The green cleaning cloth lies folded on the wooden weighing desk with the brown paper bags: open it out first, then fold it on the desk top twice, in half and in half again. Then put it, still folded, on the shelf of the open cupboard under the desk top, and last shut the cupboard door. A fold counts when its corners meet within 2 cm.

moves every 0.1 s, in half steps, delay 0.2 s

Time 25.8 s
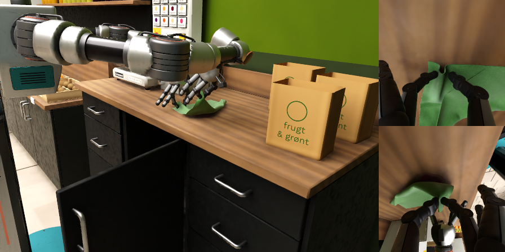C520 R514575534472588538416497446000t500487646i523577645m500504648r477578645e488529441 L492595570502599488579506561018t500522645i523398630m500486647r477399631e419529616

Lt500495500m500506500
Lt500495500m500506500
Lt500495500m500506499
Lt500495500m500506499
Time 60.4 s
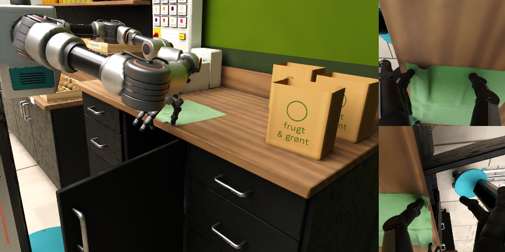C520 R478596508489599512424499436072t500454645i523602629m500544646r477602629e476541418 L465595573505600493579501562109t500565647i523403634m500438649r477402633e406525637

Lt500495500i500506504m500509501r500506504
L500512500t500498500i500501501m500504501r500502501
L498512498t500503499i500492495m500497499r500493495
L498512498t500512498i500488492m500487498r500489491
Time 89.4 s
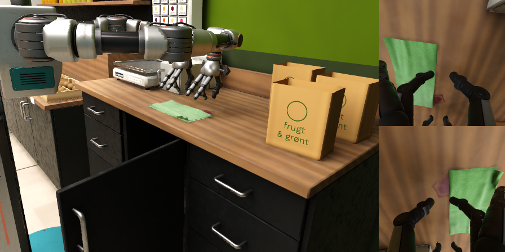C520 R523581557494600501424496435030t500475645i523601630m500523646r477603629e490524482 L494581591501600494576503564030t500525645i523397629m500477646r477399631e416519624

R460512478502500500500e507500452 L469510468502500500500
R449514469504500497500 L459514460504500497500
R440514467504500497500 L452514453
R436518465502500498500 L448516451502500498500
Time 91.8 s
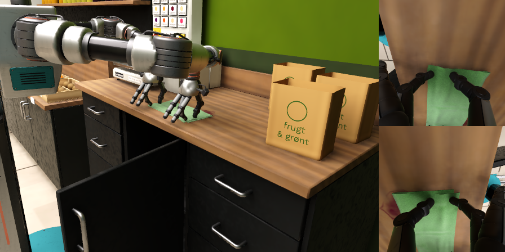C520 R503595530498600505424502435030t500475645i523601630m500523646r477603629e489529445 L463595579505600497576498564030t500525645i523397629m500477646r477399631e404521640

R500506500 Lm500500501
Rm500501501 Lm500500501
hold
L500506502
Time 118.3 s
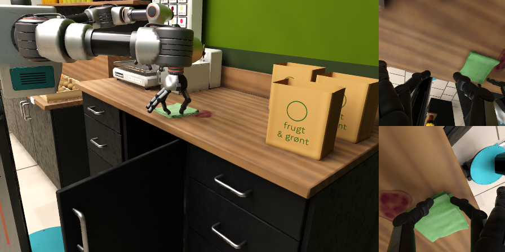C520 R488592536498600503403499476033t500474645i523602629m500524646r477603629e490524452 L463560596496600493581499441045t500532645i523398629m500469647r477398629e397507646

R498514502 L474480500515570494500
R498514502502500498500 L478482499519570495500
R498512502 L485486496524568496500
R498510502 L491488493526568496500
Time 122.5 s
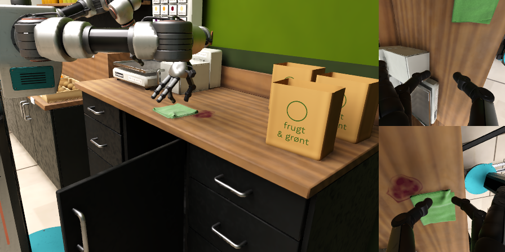C520 R494577532495600504418498443038t500472645i523603629m500527647r477602629e490519447 L453550593538587532434550444045t500532645i523398629m500469647r477398629e390490646

R519478414525456490500t500506499i500498502m500491498r500496503 L541536435489514518500t500496499i500501501m500506499r500501501
R517488410529458490500t500504500i500500499m500496500r500501500e445510381 L543538427487516518500t500499500i500499499m500499501r500499499
R514490409531458489500t500504501m500497501 L545540422485516519500t500497500i500501500m500504500r500498498
R513490411531458489500t500504500i500501499m500498501 L545542424485516519500t500500501i500497497m500498501r500497497
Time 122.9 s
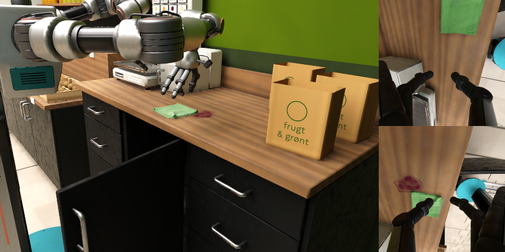C520 R499566515495599515444510418031t500474645i523602629m500523646r477602630e483518426 L460556582531592523425539447034t500528645i523397629m500476646r477399631e400496640

R515492411528458488500t500504500m500496500 L545542424485518519500
R517492412528458488500t500505500m500495500 L547542424485518519500i500497498r500497497
R515490415529458490500t500505500m500495500 L547542424485518519500
R514492421527462490500t500505500m500496500 L545544426485518519500i500497497
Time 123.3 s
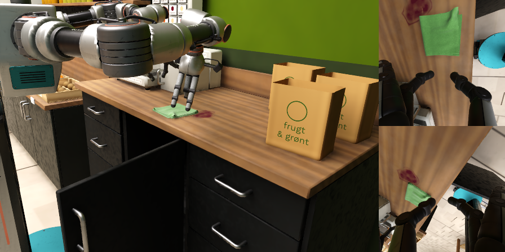C520 R503564495495593536474534409023t500479645i523600632m500519646r477603629e467520402 L470565565518598509413520454033t500527645i523400632m500476646r477400631e412505627

R513494429525466490500t500505500m500495500 L542548433486516516500i500498498
R511494440521470493500t500505500m500495500 L536552444493516507500i500499499
R509496450517476493500t500505500m500495500 L529554453498516498500
R508496460513480494500t500505500m500495500 L523552464499516496500
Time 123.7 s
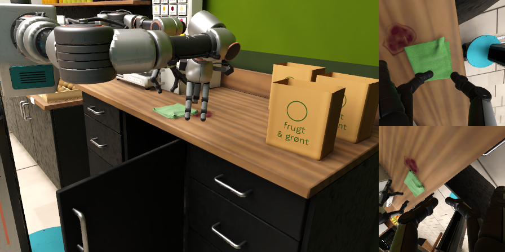C520 R506562478490585552504553415012t500484645i523601631m500514646r477603629e453521389 L479575548503600496406502465034t500527645i523398629m500475647r477400631e421516611

R506498471510486497500t500505500m500495500 L516546473501514494500
R504498485504492499500t500505500m500495500 L513538480501510494500
R499500496t500505500m500496500 L510528486501506496500
R500500500500500500500t500502499m500496498r500499501 L507516493
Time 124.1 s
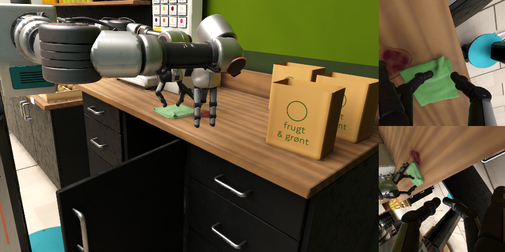C520 R507561469484579559519561423001t500489645i523601631m500508647r477603629e449521386 L485587539504600496403503476034t500527645i523397629m500475647r477400631e425523601

Rt500506497i500499500m500490495r500496504 L502504498
Rt500504498i500497502m500493497r500494505
Ri500497503r500494505
Ri500499501
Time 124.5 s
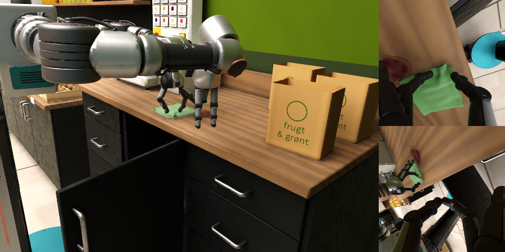C520 R507561468484579559520562424000t500492645i523600631m500506646r477602629e449521386 L486590537505600496402504479034t500527645i523397629m500475647r477400631e425525598

Rr500495503 L502508500
Rt500503499m500495498r500496503 L502514500
Rr500496503 L500516500500502500500
Rr500497502 L500516500
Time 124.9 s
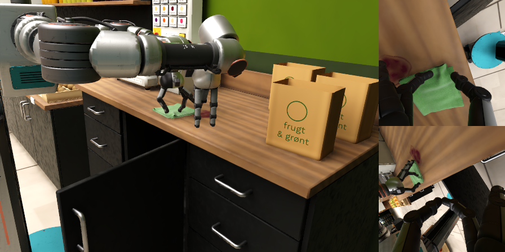C520 R507561468484579559520562424000t500492645i523596635m500506647r477596635e449521386 L486591537506600496402505479034t500527645i523397629m500475647r477400631e425525598

Rt500503499 L502514500
Ri500499500 L502512500
Rt500502499 L500510500
L500508500
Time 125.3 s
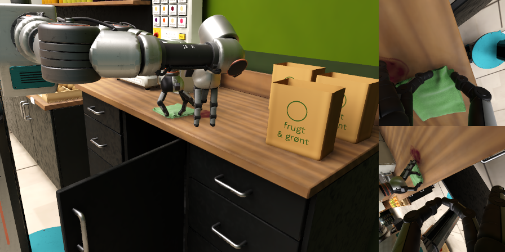C520 R507561468484579559520562424000t500492645i523596635m500506647r477591638e449521386 L487594537505600496402505480034t500527645i523397629m500475647r477400631e425527598

Ri500496503m500496498
L502508500500498500500m500501500r500498498
L504508499500490500500t500496499i500501501m500507498
L506506497500484498500t500492498i500506505m500513496r500501501
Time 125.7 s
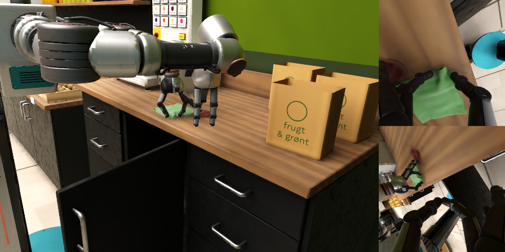C520 R507561468484579559520562424000t500491645i523595635m500506647r477591638e449520386 L486595537505600496402504480034t500526645i523397629m500475647r477400631e425528597

Ri500499500 L506506497500480498500t500488497m500518494r500504503
L506506497500480500500t500489497i500506505m500515495r500507505
L504504499500488500500i500506505m500509498r500507505
Lt500497500i500506505m500501501r500507505
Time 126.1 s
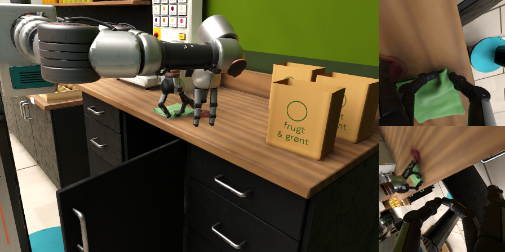C520 R507561468484579559520562424000t500491645i523591638m500506646r477591638e449521386 L487596536505600496405504470018t500521643i523401632m500485643r477402633e425528596

Lt500499502i500507505m500497503r500507504
Lt500501502m500496503r500507504
Li500501500m500496503r500503502
Li500499499
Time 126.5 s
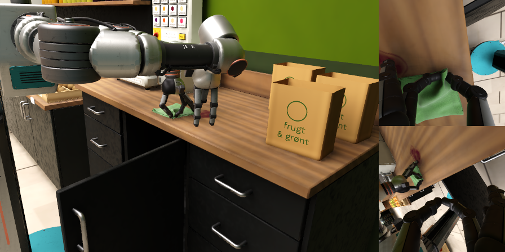C520 R507561468484579559520562424000t500491645i523591638m500506646r477591638e449521386 L487596536505600496406504465006t500515642i523407638m500491643r477410639e425528596

Lt500502501m500497501r500496498
Li500498498r500495496
Li500497498m500497501r500494496
L502504502t500504502i500495496m500495502r500493495
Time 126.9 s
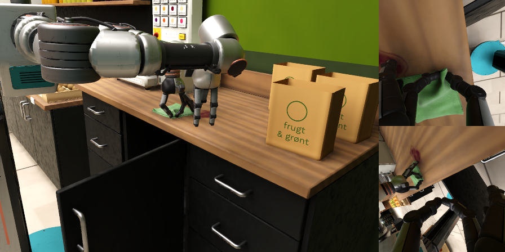C520 R507561468484579559520562424000t500491645i523591638m500506646r477591638e449521386 L487596536506600496406504465008t500515643i523409638m500489645r477412640e425528596

L504504501t500509502i500491494m500490502r500490493
Rt500502498m500497498 L504502501t500510502i500491493m500488502r500491492
L504504501t500511502i500493494m500489502r500493494
Lt500510501m500491501
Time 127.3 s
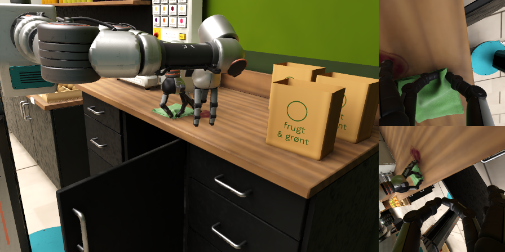C520 R507561468484579559520562424000t500491645i523591638m500506646r477591638e449521386 L488596536506600496406504465015t500517644i523403634m500484645r477403634e425528596

Lt500509501i500498498m500493501r500496496
Lt500509501m500494500
L500502500m500495501
L500496500r500497497
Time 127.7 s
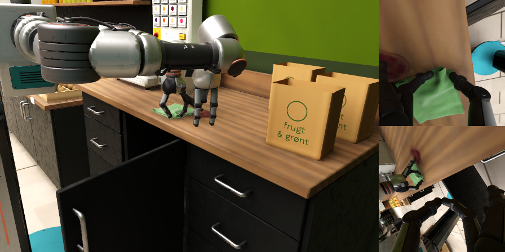C520 R507561468484579559520562424000t500491644i523591638m500506646r477591638e449521386 L488596537506600496406504465031t500524644i523398629m500475646r477400632e426528596

L500488500t500498500i500501501m500506499r500498498
L500480500t500490498i500504504m500515496r500501500
L498474502t500485496i500506505m500521493r500504503
L498472502t500500501i500501501m500498501r500501501
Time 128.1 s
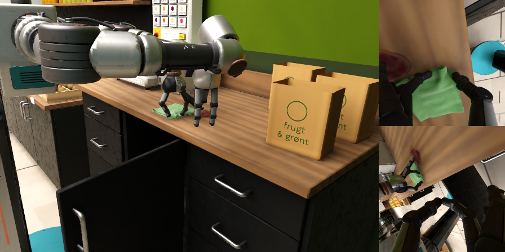C520 R507561468484579559520562424000t500491644i523591638m500506646r477591638e449521386 L488594537506600496406504465036t500528645i523398629m500474647r477401632e426527596

L499474504t500504502i500498498m500492503r500492493
L499478504
L500482502r500493494
Lr500496496
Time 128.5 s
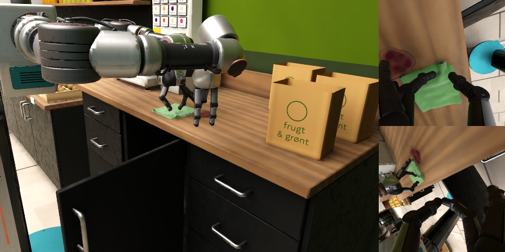C520 R507561468484579559520562424000t500491644i523591638m500506646r477591638e449521386 L488588537506600496406504465026t500523645i523399631m500479646r477402634e425524597

Lt500501500r500498498
hold
Lr500497497
L500502500500504500500r500497497
L498506498500518500500
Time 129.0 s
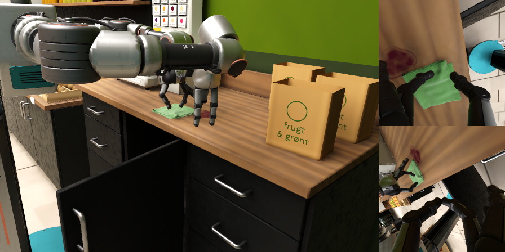C520 R507561468484579559520562424000t500491644i523591638m500506646r477591638e449521386 L488586537506600496406504465031t500526645i523398629m500477647r477399631e425522597

L495512497500530500500
L497514496500534500500
L497514496500534500500
Rt500501499 L497514496500534500500
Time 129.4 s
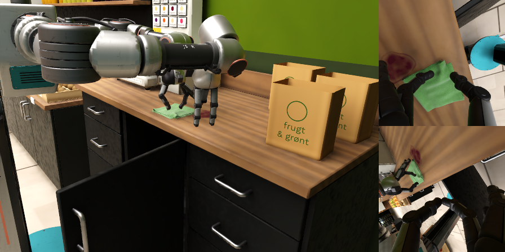C520 R507561468484579559520562424000t500491644i523591638m500506646r477591638e449521386 L487587537505600496403504477031t500526645i523398629m500477647r477399631e425523597

L497514496500534500500
L497514496500530500500
Rm500497499 L497516496500524500500
Rt500502500 L498520498500514500500
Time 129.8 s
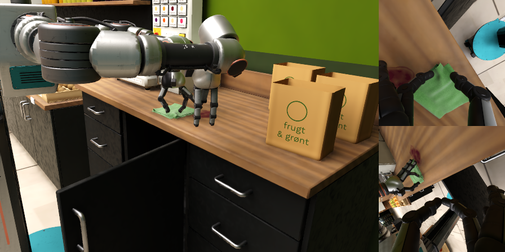C520 R507561468484579559520562424000t500491644i523591638m500506646r477591638e449521386 L487591536504600494400504504031t500526645i523398629m500476647r477399631e425526597

L498520500
Rt500498501i500512491m500501501r500512491 L500516500
Rt500501501 L500512500
Rm500500501
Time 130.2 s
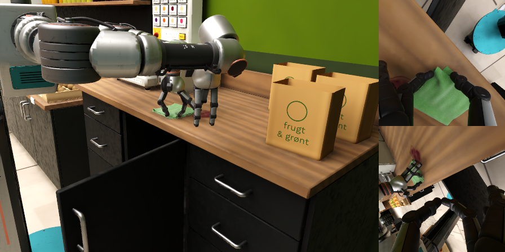C520 R507561468484579559520562424000t500491644i523591638m500506646r477591638e449521386 L486595536503600494401504516031t500526645i523398629m500476647r477399631e425528596

Rt500502500 Lt500497500m500503500r500498498
Rt500501499i500501499m500496498r500501499 Lt500496499i500501501m500507498r500499499
Rt500506497i500496504m500489495r500497503 Lt500492498i500505505m500513496r500501501
Rt500510495i500494505m500482491r500494505 Lt500488496i500506505m500518493r500504504
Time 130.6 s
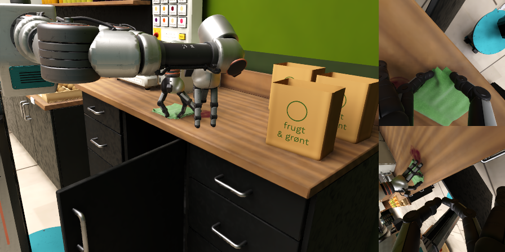C520 R507561468484579559520562424000t500491645i523602629m500507647r477602630e449520386 L486595536503600494401504515030t500525645i523398629m500477647r477400631e425529596

Rt500507497i500494505m500489495r500494505 Lt500489497i500506505r500507505
Rt500501499i500494505m500497499r500494505 Lt500491498i500506505m500510497r500507506
Ri500494505m500498499r500494505 Lt500494499i500506505m500506499r500507505
Ri500494504 Lt500495500i500507505r500507504
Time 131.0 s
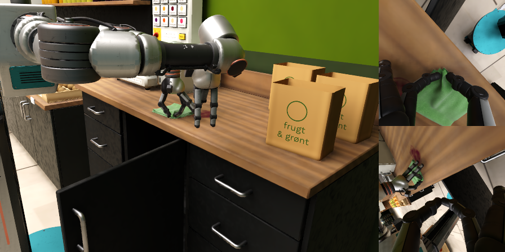C520 R507561468484579559520562424000t500492644i523597634m500504646r477598633e449521386 L486596536503600494401504515005t500516642i523403634m500493641r477404635e425529596

Rt500501499i500499501r500499500 L502498500t500494499m500505499r500506504
Ri500502498 L502494500m500506499r500506503
Ri500501499r500503498 L500486500i500503502r500506503
Ri500502499 L500478500t500495499i500504502m500504500
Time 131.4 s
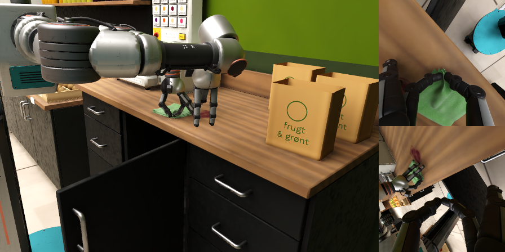C520 R507561468484579559520562424000t500490644i523591638m500505646r477593637e449521386 L486596536503600494401504515000t500513642i523410639m500495642r477412640e425529596

L498472502t500496499m500503500r500502501
L499470504t500499500i500497498m500497501r500494497
L499472504t500504501i500488492m500491503r500486492
Rt500502499 L497476505t500512501i500484488m500482503r500487491
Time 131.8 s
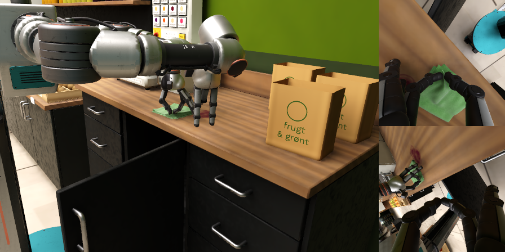C520 R507561468484579559520562424000t500490644i523592638m500505646r477594637e449521386 L486591536503600494401504515000t500513643i523415642m500495643r477418643e425526597

L497482507t500516502i500487490m500480503r500489492
L499488504t500513501
L498492502r500494495
Lm500497500r500495496
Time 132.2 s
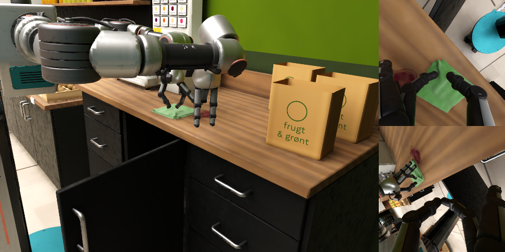C520 R507561468484579559520562424000t500490644i523594637m500505646r477595636e449521386 L486586537503600494401504515022t500521645i523401632m500481646r477406636e425523599

Lr500495496
hold
Lr500496496
L498500500500490500500t500496500m500504500r500497497
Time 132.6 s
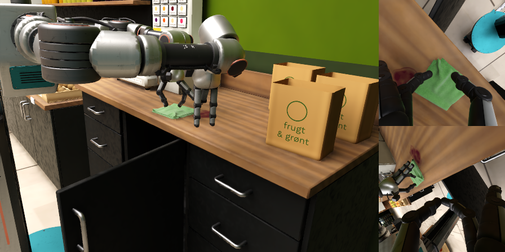C520 R507561468484579559520562424000t500490644i523594637m500505646r477595636e449521386 L486585537503600494401504515037t500528645i523397629m500473647r477402633e425523599

L495498505502462500500t500495500m500505500
L493494509502436502500t500495500m500505500
L492492511501422504500t500497499m500504499
R499500504498502500500i500503497r500502498 L490492512501416504500t500499500m500501500
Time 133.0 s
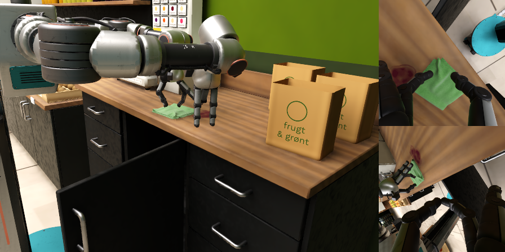C520 R507561468484579559520562424000t500490644i523594637m500505646r477595636e449521386 L485585538504600495400504502033t500526645i523397629m500476647r477401632e425522600

R499502518492508501500t500495500i500504497m500506500r500504497 L490492512503414504500t500497499m500504499
R497504531484514504500t500485501m500517501 L488492512503414504500t500493498i500502502m500510497r500499499
R495504543477520508500t500480501i500505496m500523501r500505496 L488492512503414504500t500500501m500500501
R494504554473524510500r500504497 L490494514503414504500t500501501i500500499m500498501r500497498
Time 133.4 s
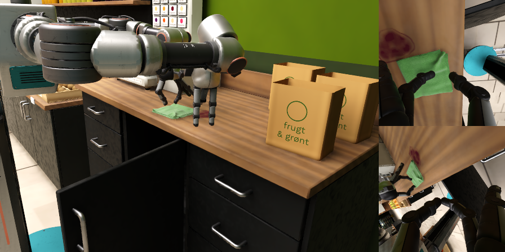C520 R507561470485580558518560422000t500490644i523594637m500506646r477594636e449521387 L483583540503600499418502442027t500523645i523397629m500479646r477401632e424520602

R493506558469526511500i500504496r500504496 L488496516501414504500i500499499r500497497
R493508560467528509500r500504496 L484498517499414506500i500498498r500496496
R493508562467528509500t500498500i500507494e562494559 L483500519497414507500i500496497e497504509
R493506562467528511500e563488569 L483502519497414507500i500497497m500499500r500498498e492502526
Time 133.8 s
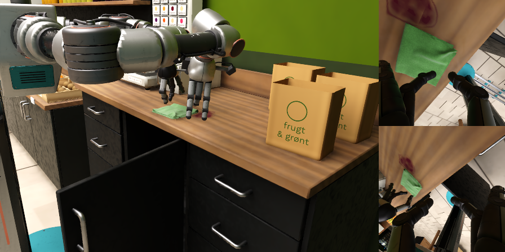C520 R506562480488589543499543410037t500472645i523597634m500527647r477599632e459521394 L480582544500600501472501404024t500522645i523400631m500480646r477400632e424518604

R493504562467528511500 L481500521497414507500i500498498
R492508564467528511500i500502498 L481500519497414507500
R492510564469528511500 L481502519497414509500
R489516562473528510500 L481504519497414507500
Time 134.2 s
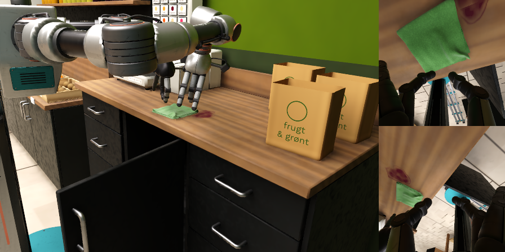C520 R504564494487597522476518405040t500470645i523602629m500528647r477602629e473520409 L476581548496600498538500408025t500522645i523397629m500479647r477398629e422518609

R481522564485524506500 L482504517497416505500
R474528567496522503500 L484506515494416503500
R470534565501520504500 L486508512494414501500
R471534563503518504500e514508538 L486508512494414499500
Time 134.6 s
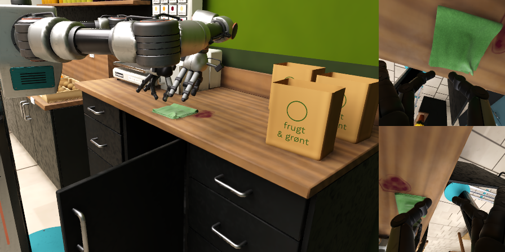C520 R502568508483598507456498410040t500470645i523602630m500528647r477602629e483519426 L472582552495600492587501451026t500522645i523397629m500479647r477398629e419519617

R475532561504518501500 L488510512494414499500
R476528554502516502500 L487510510494416499500
R477524546502514502500 L487508508494420499500
R481520537502512502500 L487508508496426499500
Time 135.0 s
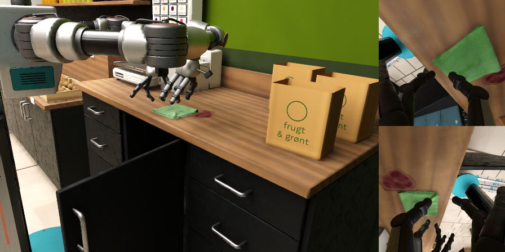C520 R495575522482598510442498418041t500470645i523602629m500528647r477602629e487521436 L469584554503599486599499516026t500522645i523397629m500479647r477398629e414520626

R486516530502510502500 L489506508496436499500
R490512524502508502500 L493504505496452499500
R494506513 L496504503498476500500
R498502502
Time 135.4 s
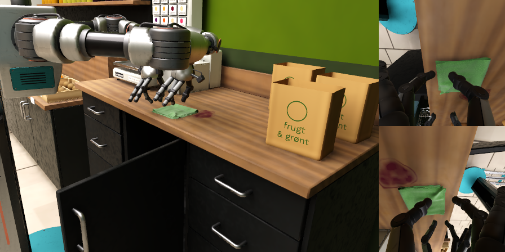C520 R491580531482598513435498424041t500470645i523602629m500528647r477602629e488524442 L466586556513598487574499567026t500522645i523397629m500479647r477398629e411519631

L500500500500500500500
hold
hold
L502508500498500502500t500502500m500498500
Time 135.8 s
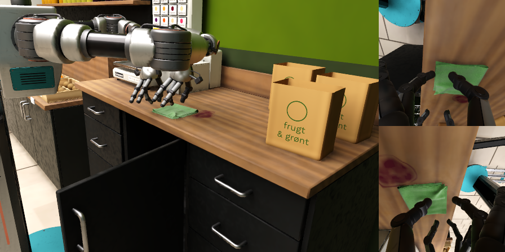C520 R490581533482597514434498425041t500470645i523602629m500528647r477602629e489524443 L466586557514598487567500575026t500522645i523397629m500479647r477398629e411519632

L503516495497500505500
L503520493495502505500
L503520495494502503500
L503520495496500503500
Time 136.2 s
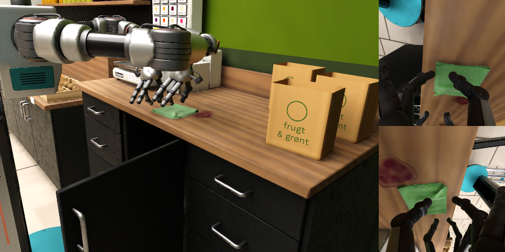C520 R490581533482597514434498425041t500470645i523602629m500528647r477602629e489524443 L466588556513598486567502574028t500524645i523397629m500478647r477398629e411520631

L501518496496500503500
L502516498
L502514500
L500512500
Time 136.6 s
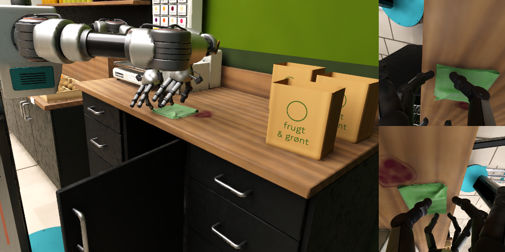C520 R490581533482597514434498425041t500470645i523602629m500528647r477602629e489524443 L467593555510598482567506574029t500524645i523397629m500477647r477398629e411524631

L498508500
hold
L500504500
Lt500497500m500503500
